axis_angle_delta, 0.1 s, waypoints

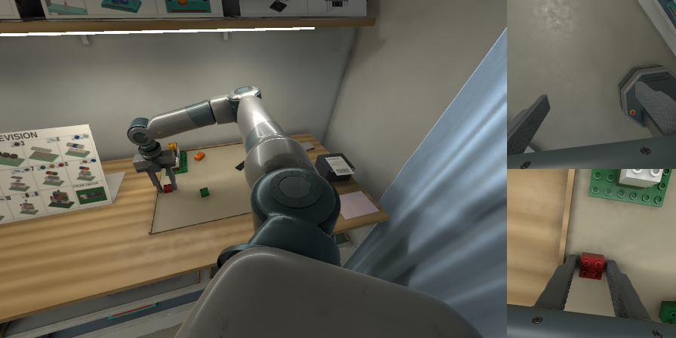R 566 -465 21, -1 0 -100, -83 -56 1, 44. L 495 489 424, 0 0 -100, 0 -100 0, 128. Base. Head -72 41. Camera 80 -80 579, 22 -72 -66, -95 -30 0

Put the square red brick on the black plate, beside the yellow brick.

right position: 0.0 0.0 0.1; rotation: 0.33 -0.19 0.92 0.5; gripper: 0.0
left position: 0.0 -0.1 0.0
base: 0.0 0.0 0.0
head: 0.2 -0.1
